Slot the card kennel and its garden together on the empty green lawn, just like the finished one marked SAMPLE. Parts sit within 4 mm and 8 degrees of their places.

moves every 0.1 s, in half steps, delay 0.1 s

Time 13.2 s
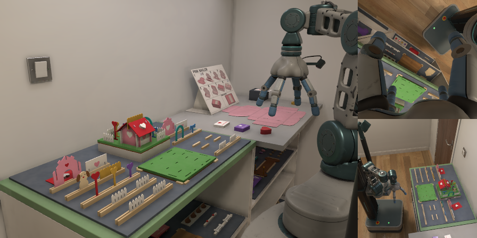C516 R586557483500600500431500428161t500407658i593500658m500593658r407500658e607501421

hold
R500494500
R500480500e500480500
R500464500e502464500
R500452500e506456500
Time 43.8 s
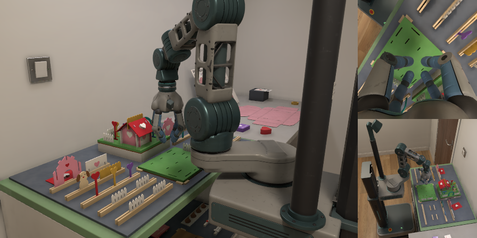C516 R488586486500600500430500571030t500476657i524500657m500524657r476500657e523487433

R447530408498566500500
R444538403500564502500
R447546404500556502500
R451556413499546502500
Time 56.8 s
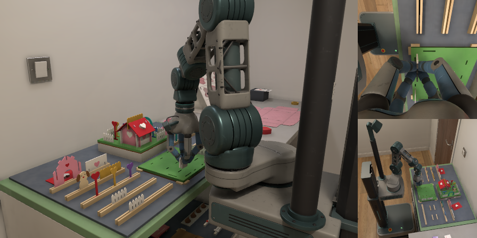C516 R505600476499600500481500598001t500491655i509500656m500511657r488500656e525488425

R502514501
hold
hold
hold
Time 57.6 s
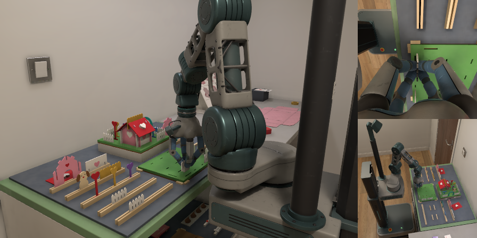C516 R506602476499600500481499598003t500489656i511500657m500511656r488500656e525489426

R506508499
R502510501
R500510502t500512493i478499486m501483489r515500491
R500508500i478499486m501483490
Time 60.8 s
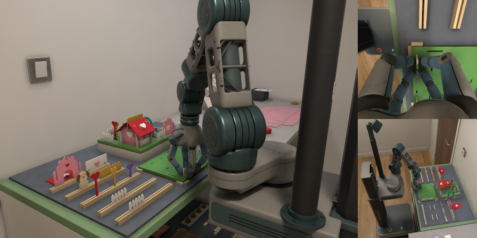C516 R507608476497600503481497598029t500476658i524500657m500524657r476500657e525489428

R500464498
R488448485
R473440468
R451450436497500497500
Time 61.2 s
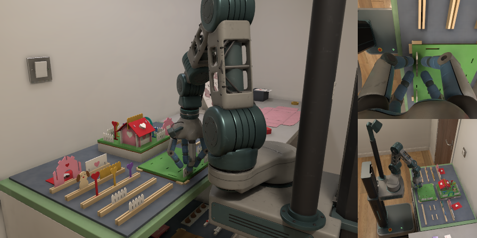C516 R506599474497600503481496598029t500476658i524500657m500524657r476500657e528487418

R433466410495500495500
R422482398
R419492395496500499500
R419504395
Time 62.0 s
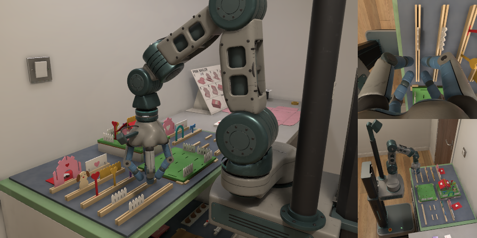C516 R477595436500600500481500598029t500476658i524500657m500524657r476500657e529488409

R478556471
R494548491
R500534498e482516503
R500518500500500500500e490508501
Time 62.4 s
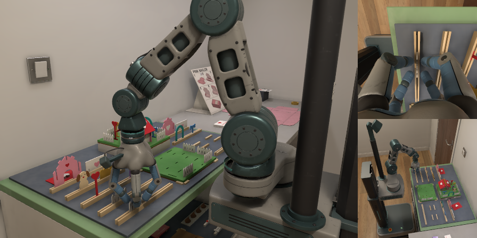C516 R471607428500600500481500598029t500476658i524500657m500524657r476500657e518491411

Re496502501
hold
hold
R504502499
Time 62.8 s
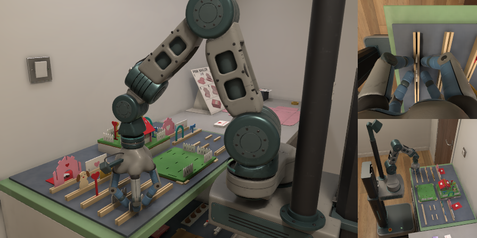C516 R471608428500600500481500598029t500476658i524500657m500524657r476500657e518491411

hold
R502502501
hold
R500500500
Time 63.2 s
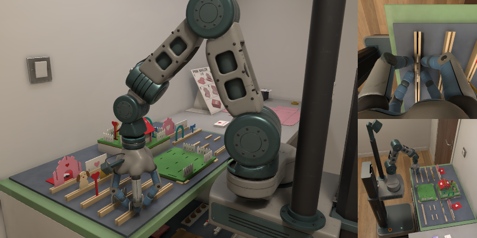C516 R471609428500600500481500598029t500476658i524500657m500524657r476500657e518491411

hold
Rt500505500i496500500m500496500r504500500
hold
Rt500505500i496500500m500496500r504500500
Rt500505500i496500500m500496500r504500500
Rt500505500i496500500m500496500r504500500
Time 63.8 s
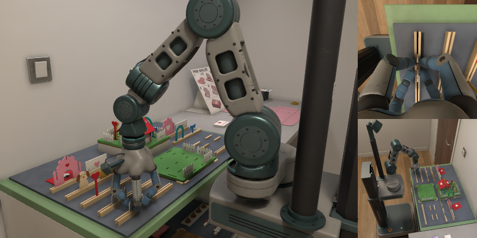C516 R471609428500600500481500598020t500481658i520500657m500520657r479500657e518491411

Rt500505499i496500500m500496500r504500500
Rt500505499i496500500m500496500r504500500
Rt500501500i495500500m500496500r504500500
Ri501500500m500501500r504500500
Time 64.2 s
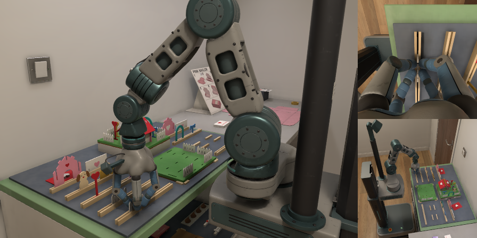C516 R471609428500600500481500598011t500486658i516500658m500516658r485500657e518491411

R500498500r504500500
R500492500t500504498i494500497m500495498r504500498
R500480500t500508496i486500494m500487494r511500494
R501468504t500510495i483500492m500484492r514500492
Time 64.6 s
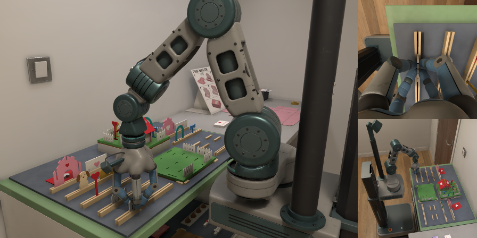C516 R471607428500600500481500598007t500488657i513500656m500514657r488500657e519491410

R508462516500494500500i487500493
R517462533500484500500i489500495
R526468551500464500500i489500494m500486493r513500492
R531478564500446500500t500509494i488500493m499484491r516500490
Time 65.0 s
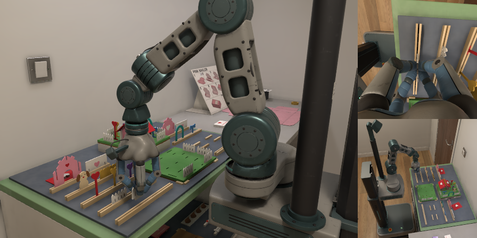C516 R474599434500600500468500595004t500490656i509500655m500513656r489500656e526489410

R531486566500438498500t500510494i487500492m499482490r518500489
R530492562500436498500t500510494i486500492m499481489r517500489
R529494557500436500500m499481489
R528496553502434500500t500511494m499482489
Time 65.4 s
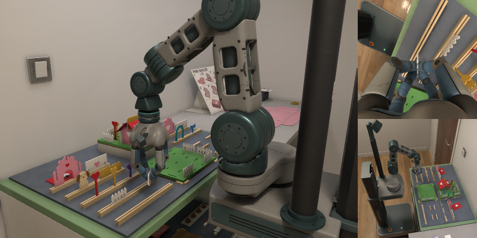C516 R481597447499600499429500571003t500490656i509500655m500512656r489500656e527488413

R526498553502434500500m498482489
R526500553500434498500m498482489
R527500555500436498500m498482489r517500490
R529502559502436500500m498482489
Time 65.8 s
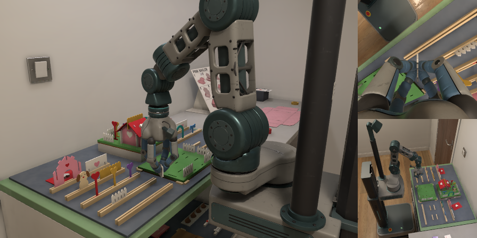C516 R487597459500600499404500530004t500489656i510500656m500512656r489500656e526487417

R530506562502436500500m498482490
R533510564500440500500m497482490
R529514559500454500500t500513493m497483490
R524518545502470500500m497483490r516500490e490510534
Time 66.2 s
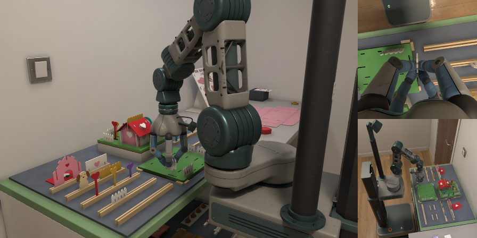C516 R493598470500600499400500491004t500489656i511500656m500512656r489500656e523488422

R513522528502484500500m497483489
R506522509t499513492m497483489
R499514504t499513492m497483490r516499490
Rt499513492m497483490r516499490
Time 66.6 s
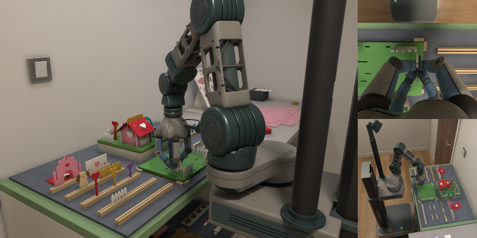C516 R495603475500600500402500481004t500489656i511500656m500512656r489500656e521489428

Rt499513492m496483490r516499490
R500500500t499513492i484499491m496483490r516499491
Rt499514492i484499491m496483490r516499491
R497502497500502498500t499514492i484499491m496483490r516499491
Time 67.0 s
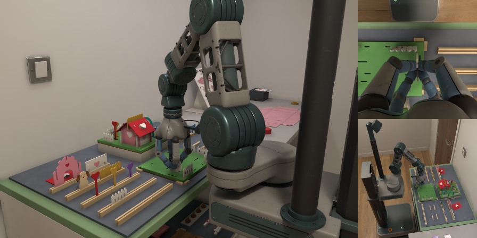C516 R495603475500600500402500481004t500489656i511500656m500512656r489500656e521489428

R494504493t499514492i484499491m496483490r516499491
R492506494500502498500t499514492i485499491m496483490r516499491
R497510497t499514492i485499491m496483490r516499491
R500510500t499514492i485499491m496483490r516499491
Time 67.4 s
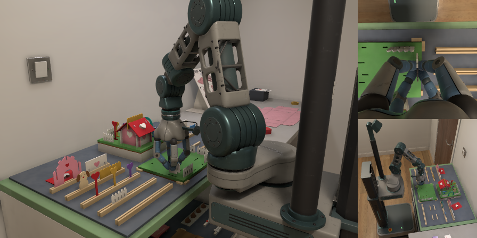C516 R494604474501600500402501483004t500489656i511500656m500512656r489500656e520490429

R500510500t499514492i485499491m496483490r516499491
R500510500t499514491i485499491m496483490r515499490
R500512500t499514491i485499491m496483490r515499490
R500512500t499514492i485499492m496484491r515499491
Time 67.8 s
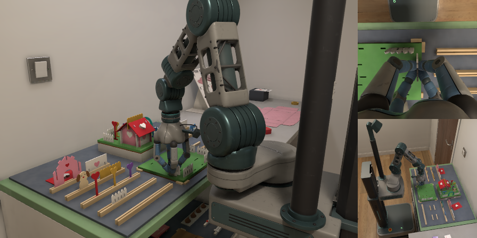C516 R494606474501600500402501483004t500489656i511500656m500512656r489500656e519490431

R500512500t499514492i485499492m495484490r515499491
R500500500t499514492i486499492m495484490r515499491
Rt499514491i486499492m495483490r515499491
Rt499514491i486498492m495484490r515499491
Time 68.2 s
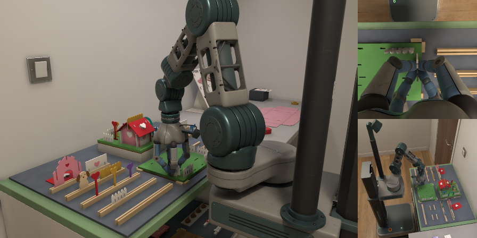C516 R494606474501600499402501483004t500489656i511500656m500512656r489500656e519490431

Rt499515492i486498493m495484491r515498492
Rt499515492i486498493m495484491r515498492
Rt499515492i486498493m495484491r515498492
Rt499515491i486498492m495484490r515498491
R502504500t499515491i486498492m495484490r515498491
R502508500t499515491i486498492m495484490r515498491
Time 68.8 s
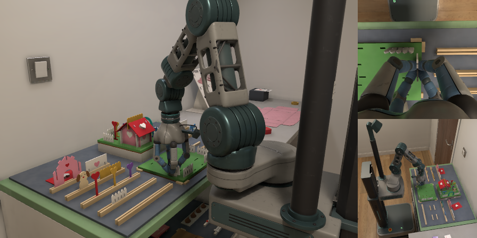C516 R494606474501600500402501483004t500489656i511500656m500512656r489500656e519490431

R502512500t499515491i486498493m495484491r515498492
R501516498t499515491i487498493m495484491r515498492
Rt499515491i487498493m495484491r515498492
R502500500t500511494i482500489m500482489r517500489
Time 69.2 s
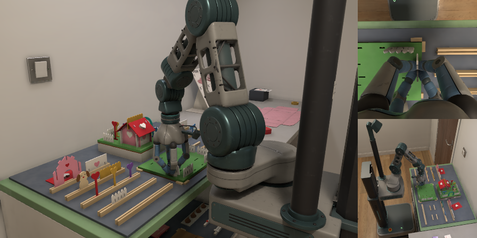C516 R494607475501600500402501483004t500490655i511500656m500512656r489500656e519490431

hold
hold
hold
hold
hold
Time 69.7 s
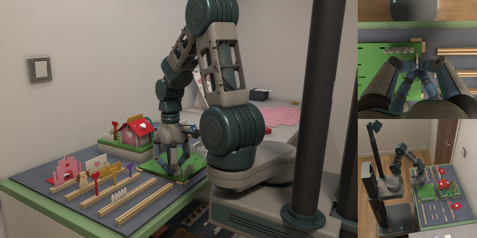C516 R494606474501600499402501483004t500489656i511500656m500512656r489500656e519490431

R501502498
R501506498
R502510500
R501512498
R501514498
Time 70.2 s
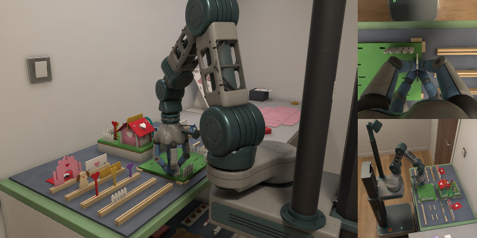C516 R494607475501600500402501483004t500489656i511500656m500512656r489500656e519490431

hold
R500500500
R502500500
hold
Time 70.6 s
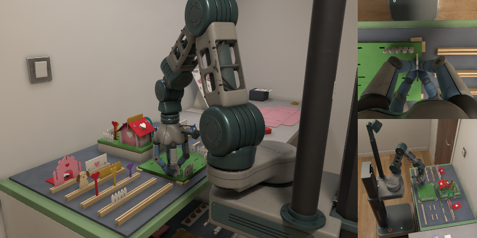C516 R494607475502600499402501483004t500489656i511500656m500512656r489500656e519490431

hold
hold
hold
R501502498
R503506497
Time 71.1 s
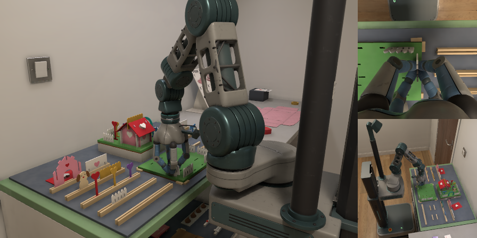C516 R494607475501600500402501483004t500489656i511500656m500512656r489500656e519490431

R503508497
R503512497
R503514497
R503514497
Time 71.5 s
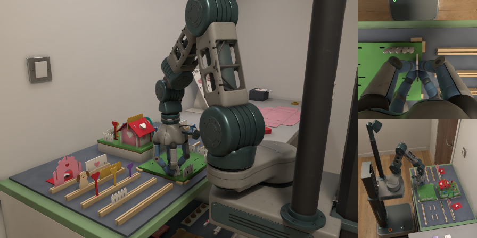C516 R494607475501600500402501483004t500489655i511500655m500512656r489500656e519490431

hold
R501500498
hold
hold
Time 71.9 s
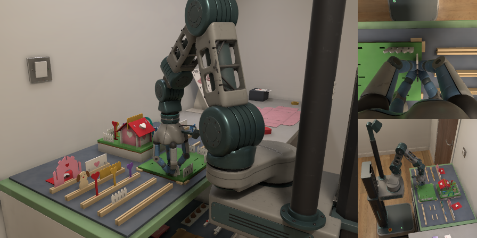C516 R494607474502600499402501483004t500489656i511500656m500512656r489500656e519490431

R502502500
hold
hold
R501504498
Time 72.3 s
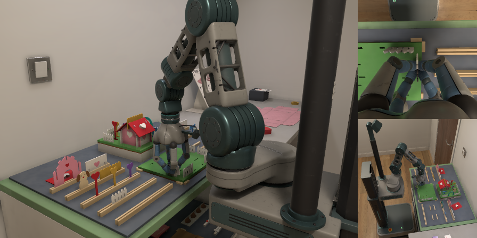C516 R494607474501600500402501483004t500489656i511500656m500512656r489500656e519490431

R503508497
R503510497
R503512497
R503514497
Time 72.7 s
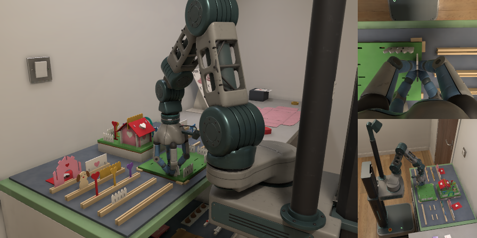C516 R494607475501600500402501483004t500489655i511500655m500512656r489500656e519490431

hold
R500500500
R501500498
hold
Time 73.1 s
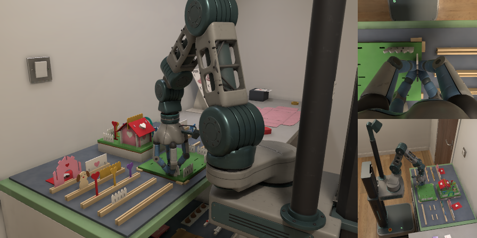C516 R494607475501600500402501483004t500489656i511500656m500512656r489500656e518490431

R502502500
hold
hold
R503496497
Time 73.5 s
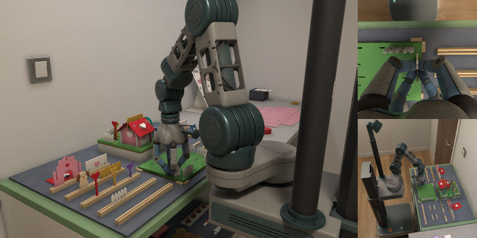C516 R494607475501600500402501483004t500489656i511500656m500512656r489500656e519490431

R503490497
R502486500
R501486504
R503490505
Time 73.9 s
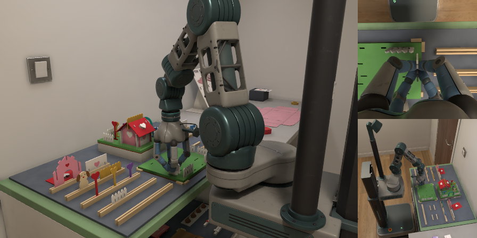C516 R494604474501600500402501483004t500489656i511500656m500512656r489500656e520489429

R504492507
R503496505
hold
hold
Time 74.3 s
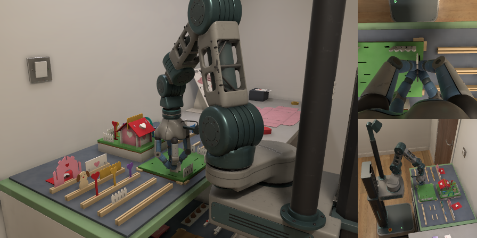C516 R495603475501600500402501483004t500489656i511500656m500512656r489500656e520489429

hold
R497502497504500509500
R495506495508500516500
R496506493511500518500
hold
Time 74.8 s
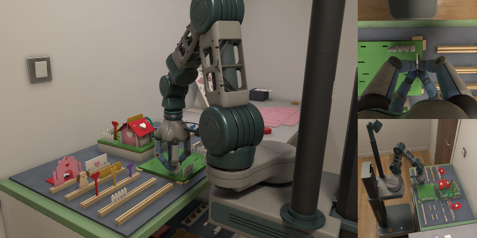C516 R494604475495600503402496483004t500489656i511500656m500512656r489500656e522489427

R500502498
R500506500
R500510500
R500512500
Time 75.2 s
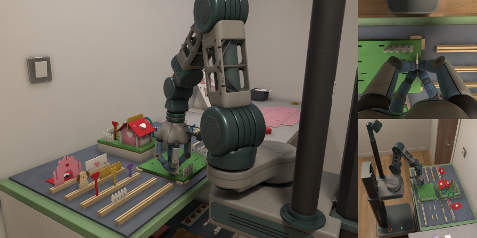C516 R493605474491599506402492482004t500489656i511500656m500512656r489500656e523489427

R500512500e501506506
R500510500
R500512500
R499514502
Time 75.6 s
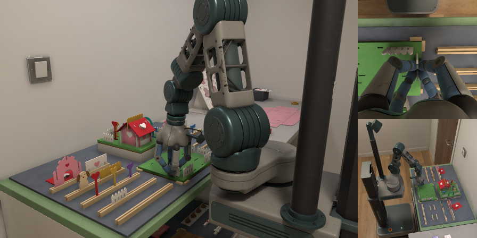C516 R494607474491599506402492482004t500489656i511500656m500512656r489500656e523490428

R500510500
R500500500
hold
hold
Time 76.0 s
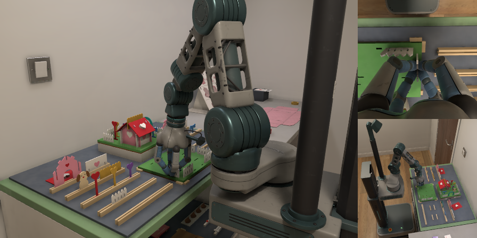C516 R494608474491599505402492482004t500489656i511500656m500512656r489500656e522490428

hold
hold
hold
Rt500509495i486500492m500487493r513500493
Rt500503499i495500498m500496498r504500498
Rt500499500i501500500m500501500r499500500
Rt500497500i503500500m500503500r497500500
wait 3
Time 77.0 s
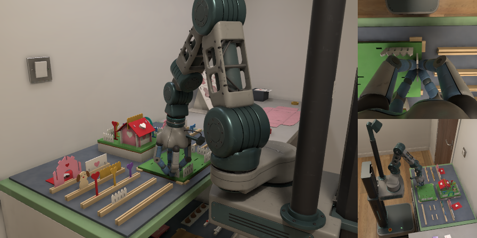C516 R494608474491599505402492482011t500486656i515500656m500515656r486500656e522490428

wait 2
R500498500
R500496500r500500499
R500492500i500500499m500500499
R500486500
R500480500
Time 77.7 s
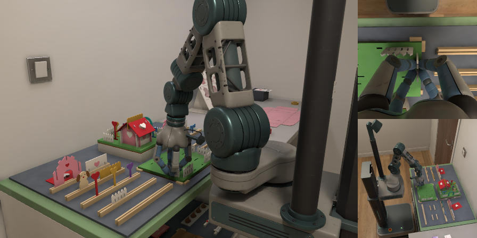C516 R494607474491599506402492482011t500486656i515500656m500515656r485500656e523489427

R500476500
R499474502
R499476502
hold
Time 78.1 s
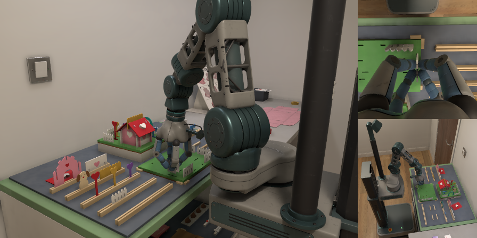C516 R493603474491599506402492482011t500486656i515500655m500515655r485500655e524488424

R500496500t500499499
hold
Ri500500501m500500501r500500501
R500498500500502500500t500494501i506500501m500506501r493500501
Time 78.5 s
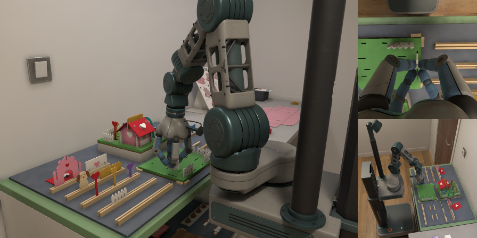C516 R493601475491599506402492482012t500485655i515500655m500515655r485500655e525488423

R499486496500504500500t500493501i507500501m500507501r492500501
R496472491498508500500t500494502i507500501r493500501
R484462477496522499500m500504501r496500501
R471460466493536496500t500498501
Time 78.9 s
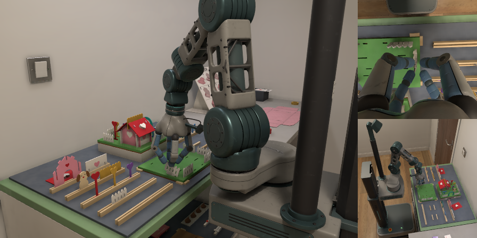C516 R493597473491599505401492488025t500478657i522500657m500522657r478500657e527487419

R460470459492550494500
R455484454492558494500
R456496456492560494500
R456502458493562496500
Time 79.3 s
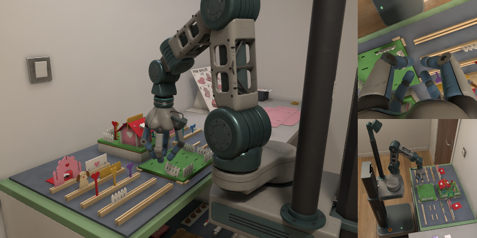C516 R484591464497600502403496525028t500476657i523500657m500523657r477500657e526487417

R457504460495562497500
R459506459498562499500
R458510457498564499500
R458514457498564500500
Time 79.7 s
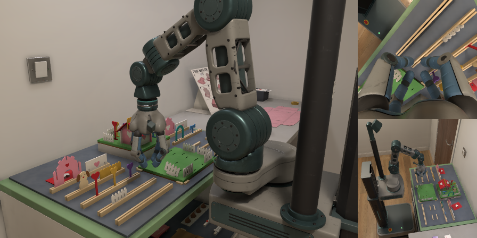C516 R476592456500600500421500561028t500476657i523500657m500523657r477500657e523488417

R456516456500564502500
R453520454500564502500
R448530451500560502500
R451540453498552500500
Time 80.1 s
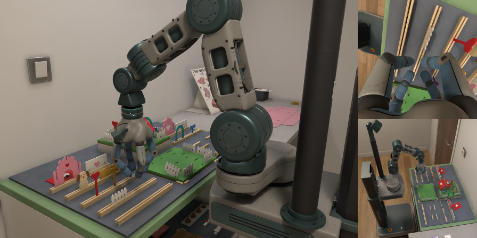C516 R465596445500600500463500593028t500476657i523500657m500523657r477500657e516490417

R464544466498532500500
R483546484e472520503
R497538497500502502500
R502528500
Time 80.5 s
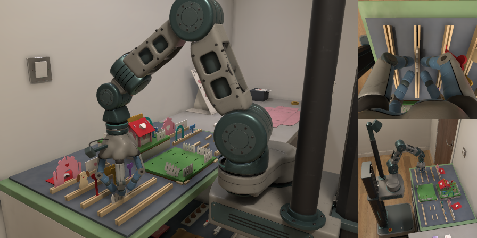C516 R459605439501600500482501598028t500476657i523500657m500523657r477500657e509493417

R500516500
hold
hold
hold
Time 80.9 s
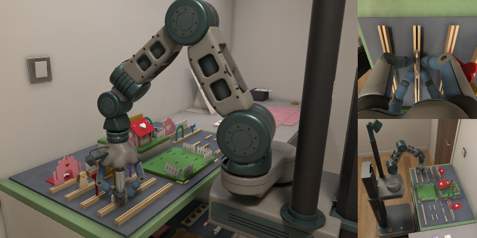C516 R459609439500600500482500598028t500476657i523500657m500523657r477500657e508495418

Rt500505500i496500500m500496500r504500500
hold
Rt500505500m500496500r505500500
Rt500505500i496500500m500496500r505500500
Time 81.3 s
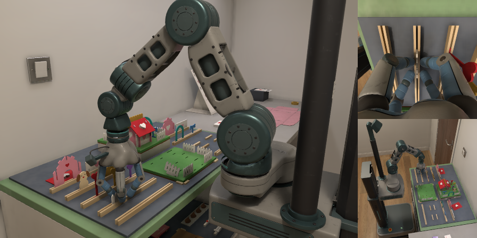C516 R459609439500600500482500598021t500481657i520500657m500520657r480500657e508495418

Rt500505500i496500500m500496500r504500500
Rt500505500i496500500m500495500r505500500
Rt500501500i496500500m500495500r505500500
Ri496500500m500495500r505500500
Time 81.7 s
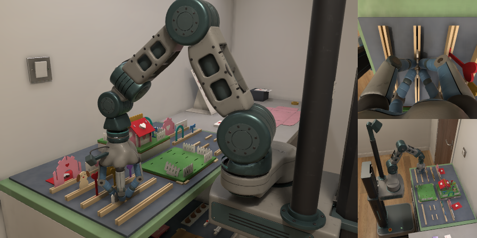C516 R459609439500600500482500598011t500485658i516500657m500515657r485500657e508495418

Ri496500501m500500499r500500499
Rt500504498i497500498m500496497r505500497
Rt500509496i489500494m500488494r513500493
R500500502t500514493i482500489m500481490r521500489
